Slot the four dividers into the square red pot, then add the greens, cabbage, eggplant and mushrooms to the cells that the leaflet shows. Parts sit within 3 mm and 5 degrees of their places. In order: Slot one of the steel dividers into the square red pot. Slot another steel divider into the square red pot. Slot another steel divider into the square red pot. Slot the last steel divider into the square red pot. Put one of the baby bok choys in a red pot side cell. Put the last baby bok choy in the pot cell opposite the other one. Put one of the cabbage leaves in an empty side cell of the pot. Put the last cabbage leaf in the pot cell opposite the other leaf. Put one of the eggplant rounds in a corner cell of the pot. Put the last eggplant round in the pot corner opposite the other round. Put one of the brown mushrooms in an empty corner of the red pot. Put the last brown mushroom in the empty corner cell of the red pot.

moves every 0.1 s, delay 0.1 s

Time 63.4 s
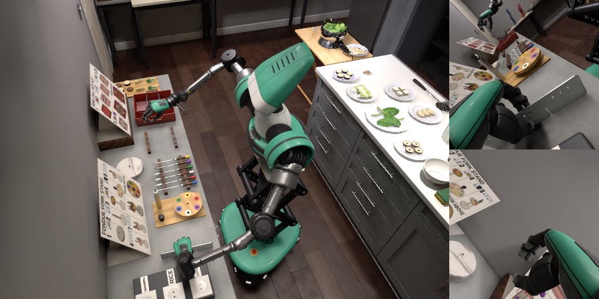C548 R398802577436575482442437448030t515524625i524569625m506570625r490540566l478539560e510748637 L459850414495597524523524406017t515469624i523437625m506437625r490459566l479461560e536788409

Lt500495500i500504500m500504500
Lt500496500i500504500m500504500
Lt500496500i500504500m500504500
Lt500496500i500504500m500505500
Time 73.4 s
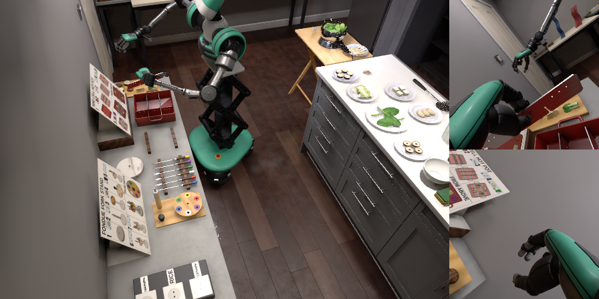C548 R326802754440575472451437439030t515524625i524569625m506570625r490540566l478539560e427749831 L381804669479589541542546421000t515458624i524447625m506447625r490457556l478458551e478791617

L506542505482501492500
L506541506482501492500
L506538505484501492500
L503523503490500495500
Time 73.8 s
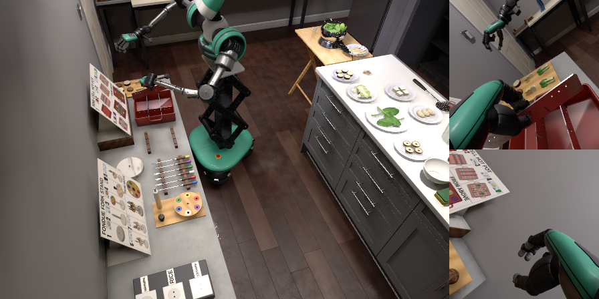C548 R326802754440575472451438439030t515524625i524569625m506570625r490540566l478539560e427749831 L384824670491598516544518412000t515458624i524447625m506447625r490457556l478458551e476790618

hold
L501499500
hold
hold
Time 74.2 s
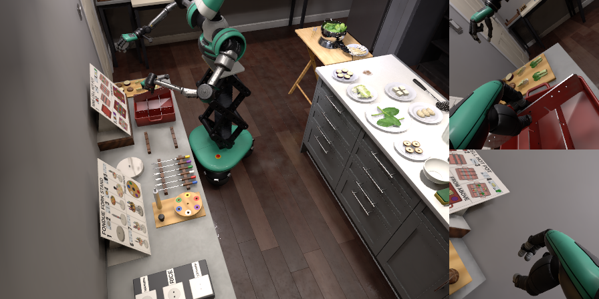C548 R326802754440575472451438439030t515524625i524569625m506570625r490540566l478539560e427749831 L384828671494599510545512411000t515458624i524447625m506447625r490457556l478458551e474790619

hold
L501504500
L502510499
L502513499499500500500
L501511500499501500500
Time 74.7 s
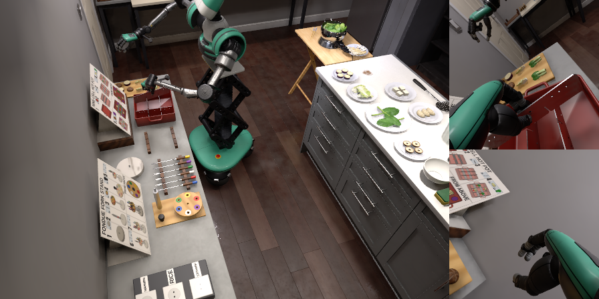C548 R326802754440575472451438439030t515524625i524569625m506570625r490540566l478539560e427749831 L385830670494599510544512411000t515458624i524447625m506447625r490457556l478458551e475791619

L500507501500508500500
L499503501500515500500
L499500500500518500500t502480492i497511495
L500499500500518500500
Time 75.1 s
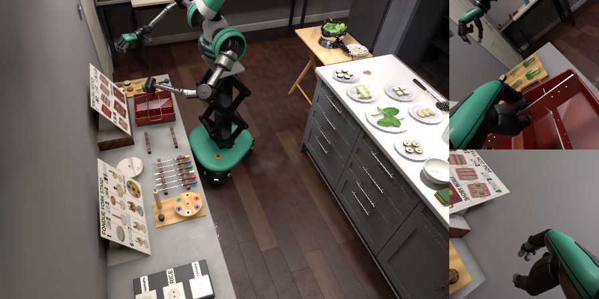C548 R326802754440575472451437439030t515524625i524569625m506570625r490540566l478539560e427749831 L385834670495599510534511407000t515458624i524447625m506447625r490457556l478458551e473791621

L500499500500511500500
L501499500500504500500
hold
hold
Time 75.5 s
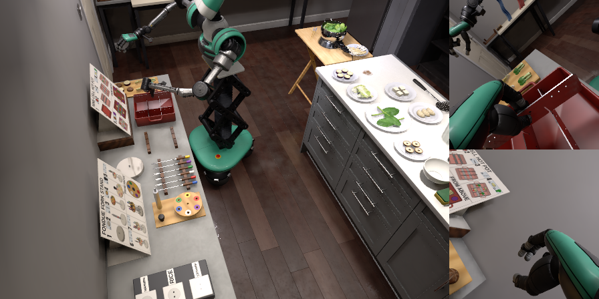C548 R326802754440575472451438439030t515524625i524569625m506570625r490540566l478539560e427749831 L385834671497599511517511402000t515459624i522447625m506447625r490457556l478458551e468789624

L500500499
L499503499499499500500
L500507499
L500509500
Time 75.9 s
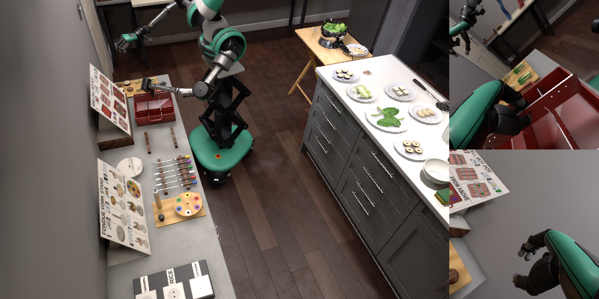C548 R326802754440575472451438439030t515524625i524569625m506570625r490540566l478539560e427749831 L385835670497599510518511402000t515459624i522447625m506447625r490457556l478458551e468790624

L500505500
L500501500
hold
hold
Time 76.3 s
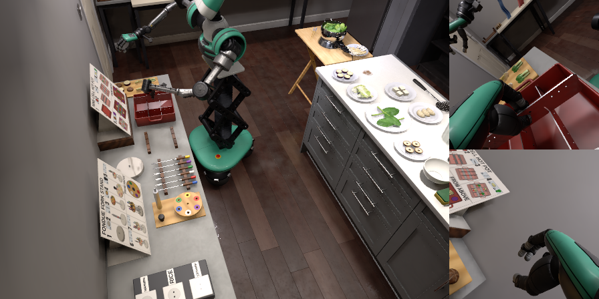C548 R326802754440575472451438439030t515524625i524569625m506570625r490540566l478539560e427749831 L385837670497599510518510402000t515459624i522447625m506447625r490457556l478458551e468790625

L501504500
L502509501500501500500
L501511501
L500510501
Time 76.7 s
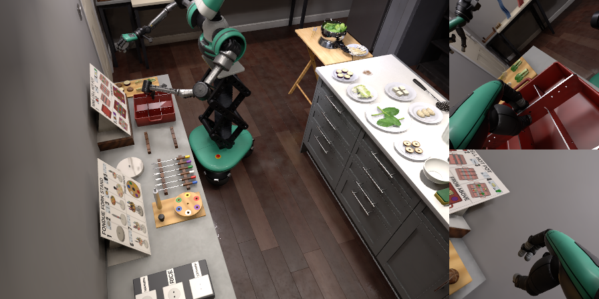C548 R326802754440575472451438439030t515524625i524569625m506570625r490540566l478539560e427749831 L385839670497599510518510402000t515459624i522447625m506447625r490457556l478458551e468791625

L501510500
L501509500
L500505500
hold
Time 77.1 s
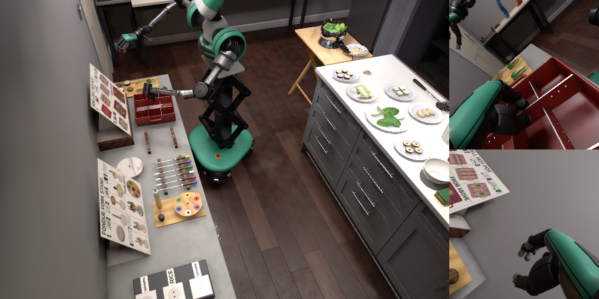C548 R326802754440575472451438439030t515524625i524569625m506570625r490540566l478539560e427749831 L385844670497599510517510402000t515459624i522447625m506447625r490457556l478458551e468792626

hold
hold
L500508500
L501515500e499501502
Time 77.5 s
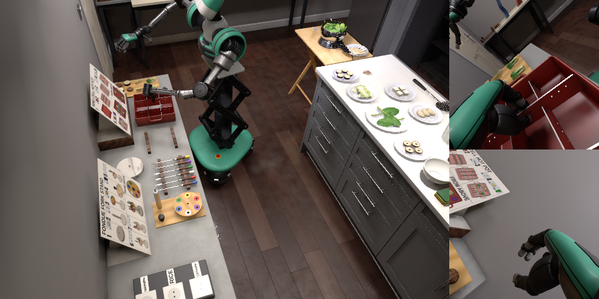C548 R326802754440575472451438439030t515524625i524569625m506570625r490540566l478539560e427749831 L385845670497599510517510402000t515459624i522447625m506447625r490457556l478458551e468792627

L501512500
Lt501485494i499508497m500507497
Lt500495498i500503499m500502499
Lt500501500i500499500m500499500
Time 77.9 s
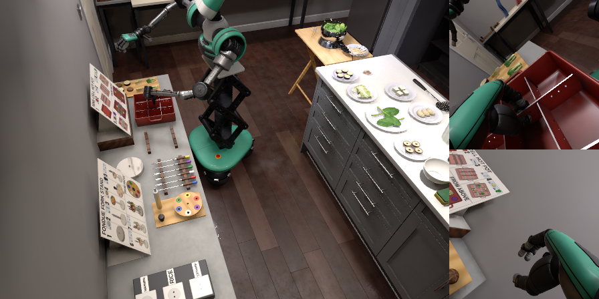C548 R326802754440575472451437439030t515524625i524569625m506570625r490540566l478539560e427749831 L385849670497599510517511402000t515459624i523446625m506447625r490457556l478458551e468793627

Lt500501500i500499500
Lt500502500i499498500m500498500
Lt500502500i500498500m500498500
Lt500506500i500494500m500494500r500501501l500501501
L500500500t500510500i501491500m500491500r500500503
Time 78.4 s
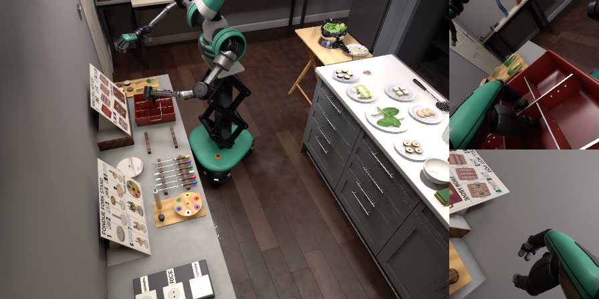C548 R326802754440575472451438439030t515524625i524569625m506570625r490540566l478539560e427749831 L385849670497599510517510402002t515462624i522444625m506445625r490457556l478458551e468793627

Li501493500r500501504l501502505
Lr500501503l501501504
Lm500498500r500502506
Ll501501503
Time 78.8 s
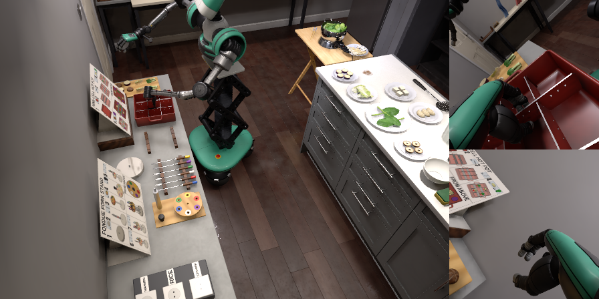C548 R326802754440575472451437439030t515524625i524569625m506570625r490540566l478539560e427749831 L385849670497599510517510402020t514471624i523436625m506436625r490458560l479460555e468793627

L500498500r500501505
L500489500r500500502l500501503
L500477499r500500501
L501466496500499500500r500500501
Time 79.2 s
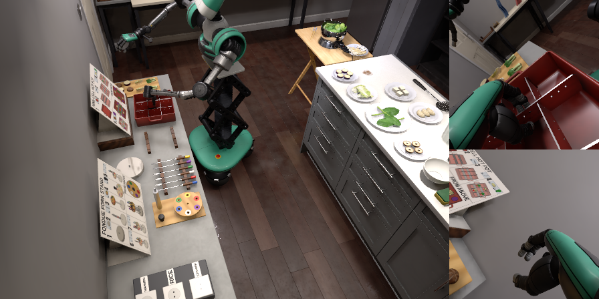C548 R326802754440575472451438439030t515524625i524569625m506570625r490540566l478539560e427749831 L385847670497599510517510402021t515471624i523436625m506435625r490460565l479461558e468792627

L502460491500498501500i500499500
L505466482501492503500
L508476474502486506500t500501500i500499500m500499500
L511483468503483507500
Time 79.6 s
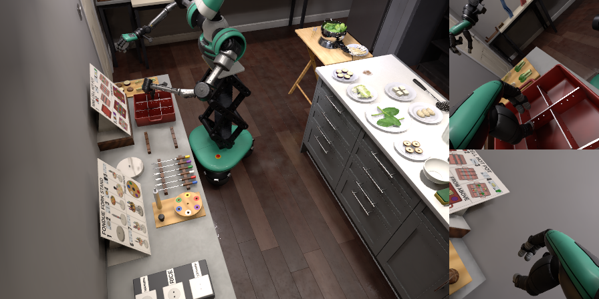C548 R326802754440575472451437439030t515524625i524569625m506570625r490540566l478539560e427749831 L386832666494599510523511403021t515471624i523435625m506435625r490460566l478462559e472789620

L511486466503483508500i500499500m500499500
L511488465502483508500e540496479
L511489465502483508500i500499500m500499500
L511488465502483508500
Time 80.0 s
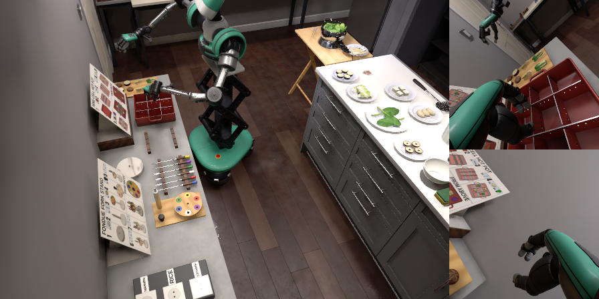C548 R326802754440575472451437439030t515524625i524569625m506570625r490540566l478539560e427749831 L390825652480597510545518412023t515472624i523434625m506434625r490460566l478462559e489789610

L510488465502483508500t500501500i500499500m500499500
L510488464502483508500
L510488464502483508500t500502500i500499500m500499500
L510489465502484508500
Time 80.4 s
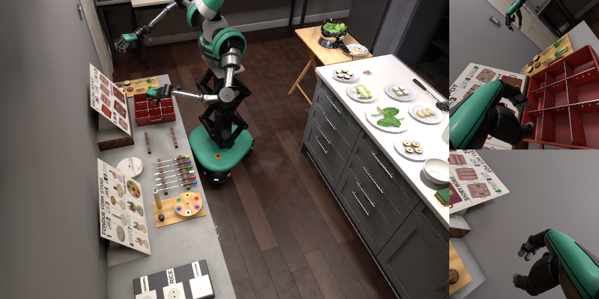C548 R326802754440575472451437439030t515524625i524569625m506570625r490540566l478539560e427749831 L393820636466594506563528427025t514473624i523433625m506433625r490460566l478462559e506786605

L510489465502484508500i500499500m500499500
L510489465502483508500
L510488465502482508500i500499500m500499500
L510489465502483508500
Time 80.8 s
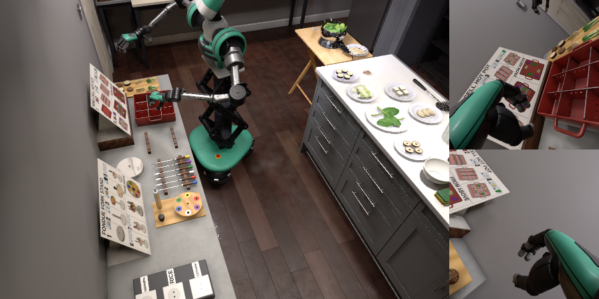C548 R326802754440575472451437439030t515524625i524569625m506570625r490540566l478539560e427749831 L397815620454589499575538446027t514474624i523432625m506432625r490460566l478462559e520779602

L509489466502483508500t501501500i500499500m500499500
L509489466502483507500
L509488467502483508500t500502500i500499500m500499500
L508487467502483508500t500501500
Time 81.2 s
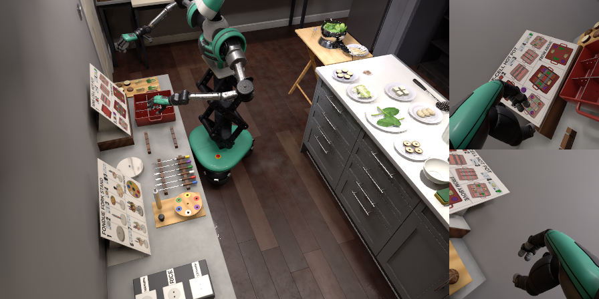C548 R326802754440575472451437439030t515524625i524569625m506570625r490540566l478539560e427749831 L401810604445583489581549468028t515475624i523431625m506431625r490460566l478462559e530770600

L508487466502483508500t500501500i500499500m500499500
L509488463502483508500
L510490465501483507500
L507494478500489504500
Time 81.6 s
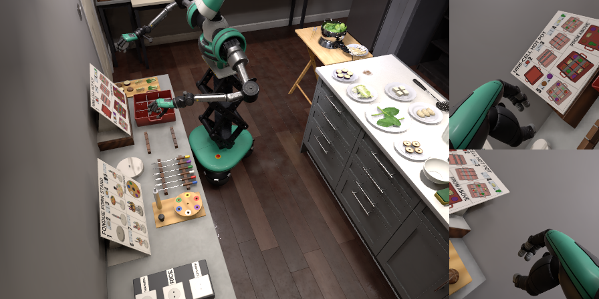C548 R326802754440575472451437439030t515524625i524569625m506570625r490540566l478539560e427749831 L404803589439576477579560490031t515476624i523430625m506430625r490460566l478462559e536778606

L503499492500495501500
hold
hold
Ri500501500
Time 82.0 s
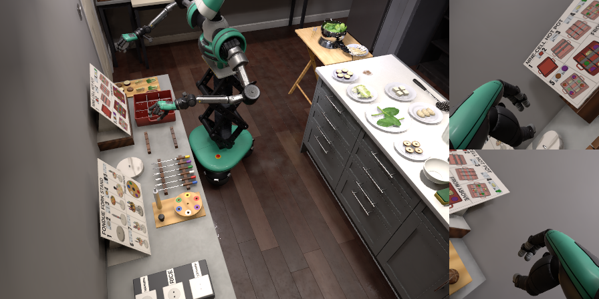C548 R326802754440575472451437439030t515524625i524569625m506570625r490540566l478539560e427749831 L406802584439574472578563499031t515476624i523430625m506430625r490460566l478462559e537786611

Rt500496501i499506502m500496498
Rt500485502i497517503m499483487
Rt500473500i494527500m499477470
Rt501471498i494527497m500481460
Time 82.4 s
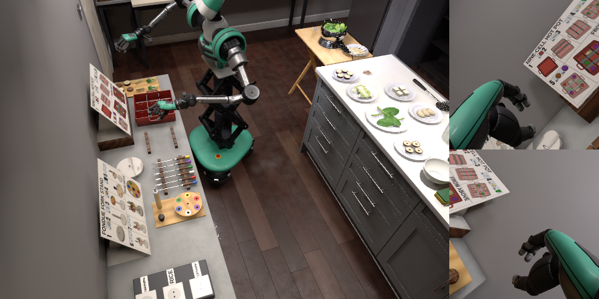C548 R326802754440575472451437439036t514520626i523577628m506563621r490540566l478539560e427749831 L406802583439574471578563499031t515476624i523430625m506430625r490460566l478462559e537786611

Rt501477497i495519496m501491465
Ri497509497m501497484
Rm500498493
Rm500500496
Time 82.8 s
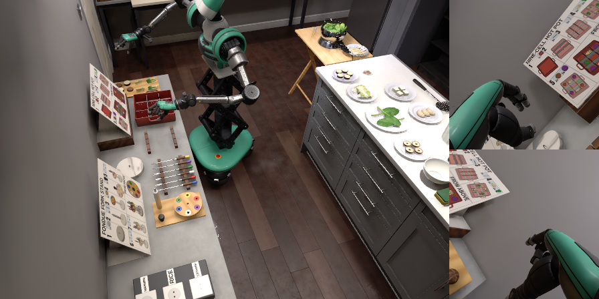C548 R326802754440575472451437439070t515489623i516604624m506544578r490540566l478539560e427749831 L406802584440574471578563499031t515476624i523430625m506430625r490460566l478462559e537786611

hold
hold
R499498498500500501500
R497496497499501503500
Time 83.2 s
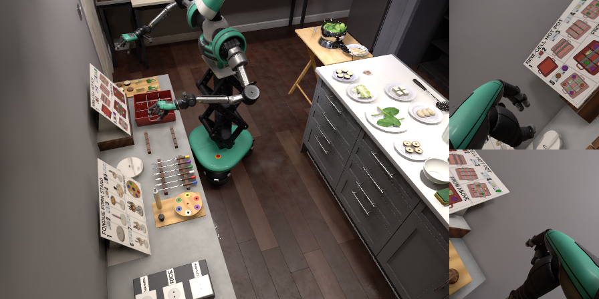C548 R326802754440575472451437439070t515488623i516601625m506544575r490540566l478539560e427749831 L406802583440574471578563499031t515476624i523430625m506430625r490460566l478462559e537786611

R495495496499502504500
R494494495499502504500
R493493495498503505500
R491492495499504506500
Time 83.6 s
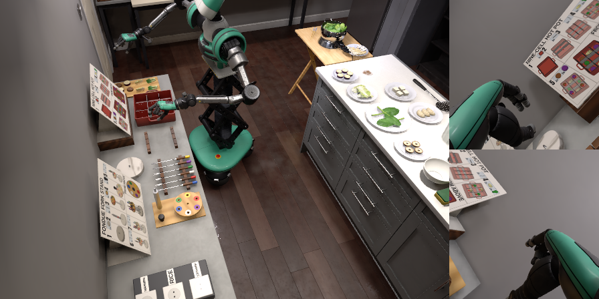C548 R324800752435571472453434441070t515488623i516601625m506544575r490540566l478539560e426750830 L406802584440574471578563499031t515476624i523430625m506430625r490460566l478462559e537786611

R490492496500506506500
R489493498500507506500
R488495500501509506500
R488497501502511504500e496515495
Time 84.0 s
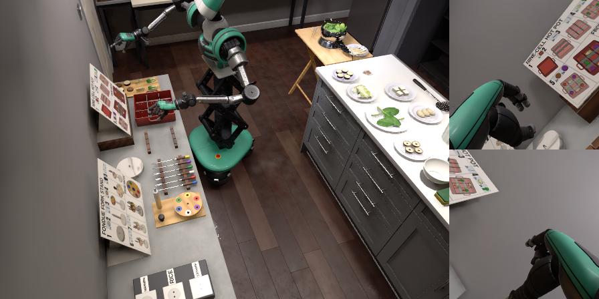C548 R319797751427565477454430445070t515488623i516601625m506544575r490540566l478539560e424754829 L406802583440574471578563499031t515476624i523430625m506430625r490460566l478462559e537786611

R489501503503512502500e496517494
R490507506505512500500e496516494
R492511507507512497500e495516493
R496517507509512494500e496517493
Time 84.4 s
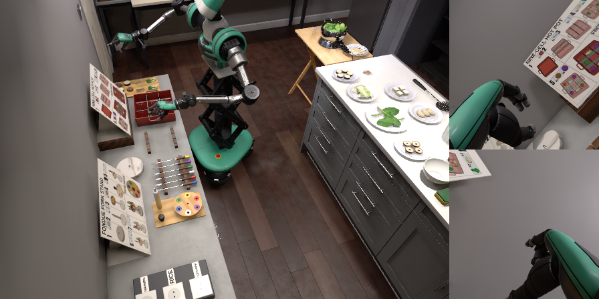C548 R314797753423563493448431451070t515488623i516601625m506544574r490540566l478539560e422761826 L406802583440574471578563499031t515476624i523430625m506430625r490460566l478462559e537786611

R500523506511511490500e497518492
R505527505513509487500e497518491
R511531502514505483500e497517491
R517535498513501480500e498518491
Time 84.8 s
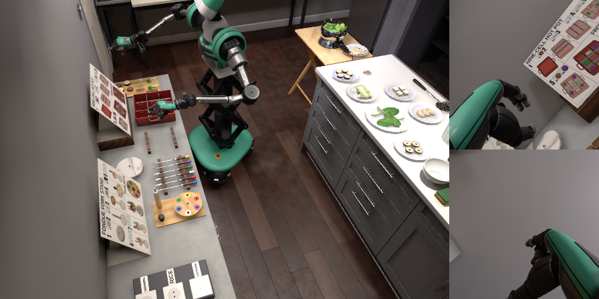C548 R314807757433573515431447451070t515488623i516601625m506544574r490540566l478539560e420768823 L406802583440574471578563499031t515476624i523430625m506430625r490460566l478462559e537786611

R522535493513497478500e499518490
R528534489513492477500e499517490
R533532485511487476500e500517490
R537530481509483476500e500517490
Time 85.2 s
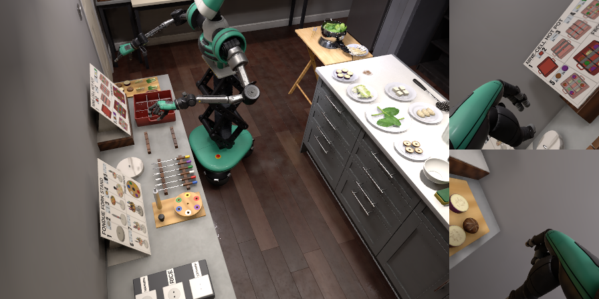C548 R324823755458586529422482441070t515488623i516601625m506544574r490540566l478539560e420776819 L406802583440574471578563499031t515476624i523430625m506430625r490460566l478462559e537786611

R539523478506480477500e500515490
R540518477504477479500e501515490
R540513476501475481500e501514490
R539508476498474483500e501513490
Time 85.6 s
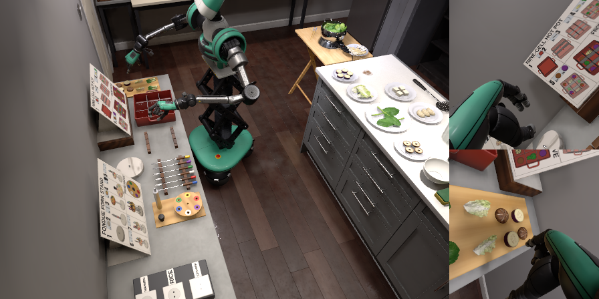C548 R342834745480594529442513420070t515488623i515601625m506544574r490540566l478539560e420783814 L406802583440574471578563499031t515476624i523430625m506430625r490460566l478462559e537786611

R536503476496474485500e501512491
R533500478494475487500e501511491
R530497480492477490500e502510492
R527495482492479492500e502509493
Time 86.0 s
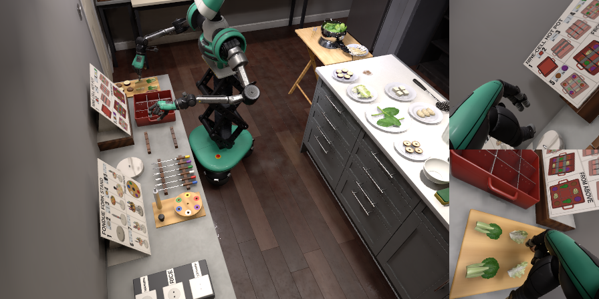C548 R358837735492598519481517403070t515488623i515601625m506544574r490540566l478539560e421788811 L406802583440574471578563499031t515476624i523430625m506430625r490460566l478462559e537786611

R523494485492482494500e501507494
R518494488493485495500e501506495
R514495491494488496500e501505495
R510495493495491498500
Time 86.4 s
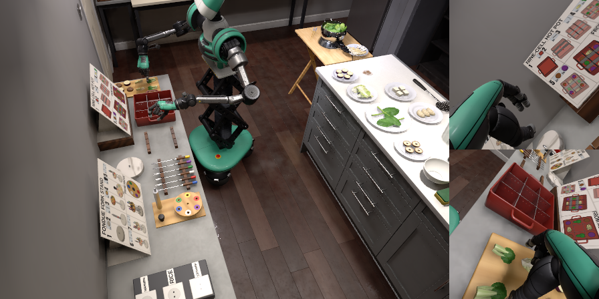C548 R369834727498600506510506401070t515488623i515601625m506544574r490540566l478539560e422792808 L406802583440574471578563499031t515476624i523430625m506430625r490460566l478462559e537786611

R506497496496494499500
R503499498
hold
hold
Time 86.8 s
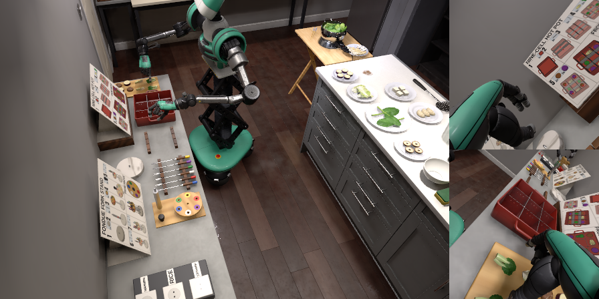C548 R372833725500600500519500402070t515488623i515601625m506544574r490540566l478539560e422793807 L406802583440574471578563499031t515476624i523430625m506430625r490460566l478462559e537786611

hold
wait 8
R500506498t500506501i500499500
R501513495t500507502
R502516494t500513503i500492502m500500498r500500499l501500499
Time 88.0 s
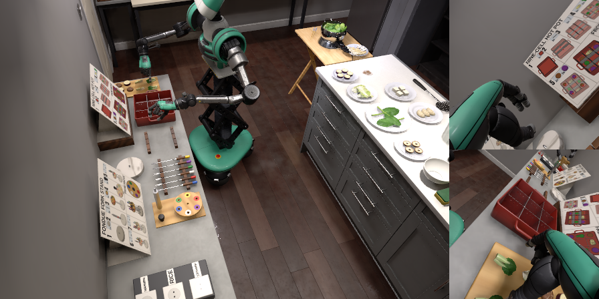C548 R372834724500600500519500402068t515489623i516600625m506544574r490540566l478539560e422793807 L406802584440574471578563499031t515476624i523430625m506430625r490460566l478462559e537786611

R502516494t499506500i499500499m500499500r500500501l501500500
R502516495t499508499i499496498
R503515495500500499500t500506496i500497498m500500501r500500501
R502515495t500509492
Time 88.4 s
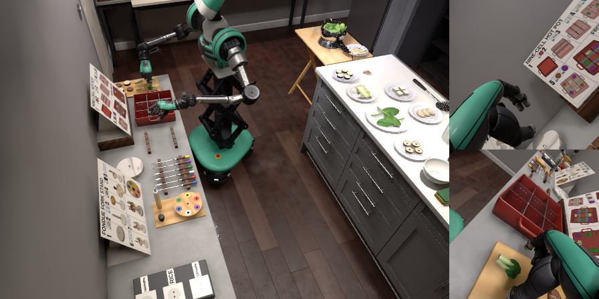C548 R373841722500600500519500402053t515500625i515593627m506543574r490540566l479539559e423796805 L406802583440574471578563499031t515476624i523430625m506430625r490460566l478462559e537786611

R502515495t501512484i500494490
R501509497t501510485i501489483
Rt501509490i501490484
Rt500504496i501492491
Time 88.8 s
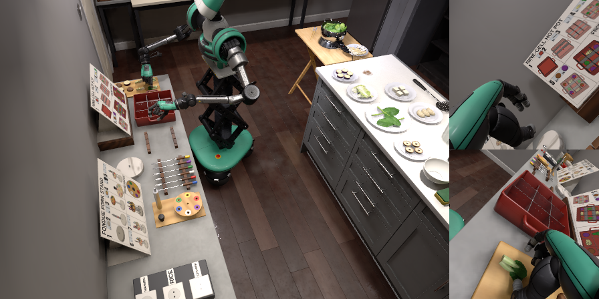C548 R374847720501600500519500402034t516514611i515582617m506544574r490540566l479539560e423798802 L406802583440574471578563499031t515476624i523430625m506430625r490460566l478462559e537786611

Rt500503498i500497497
Rt500502499i500501500
R501502500500501500500t500505499i500498499m500500498r500500498l500500499
R504513499501505501500t499500500m500500499r500500499l500501500
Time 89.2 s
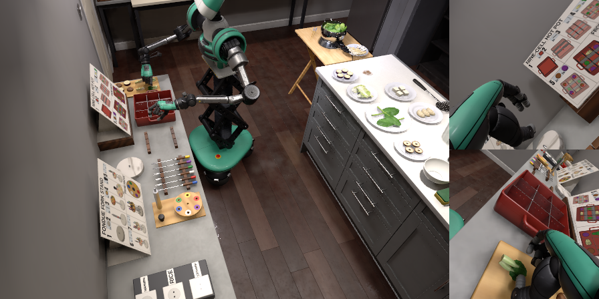C548 R374847720501600500519500402026t516519606i516576608m506544574r490540566l479539560e423798802 L406802584440574471578563499031t515476624i523430625m506430625r490460566l478462559e537786611

R507524499501509501500t500501500i501495499m500500498r500500498l500500499
R505525500500507500500t500501500i500496499m500500497r500500497l501500497
R502521500t501499500i500501500m500500501r500500501l500500501
R500512500
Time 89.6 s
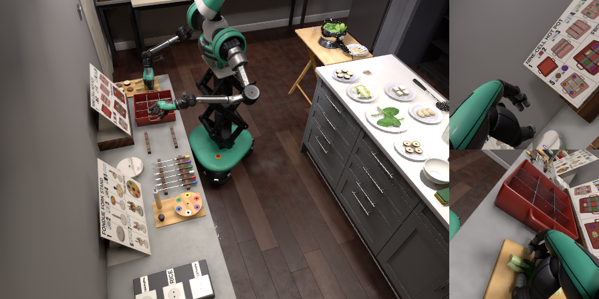C548 R375855720500600501510501400022t516521606i517572607m506544572r490540564l479539558e427800803 L406802583440574471578563499031t515476624i523430625m506430625r490460566l478462559e537786611

Rr500500502l500500502
Ri500501501
Rt500502500i500498501m500500503
Rt500504501i500496501m500500502
Rt500504500i500495500
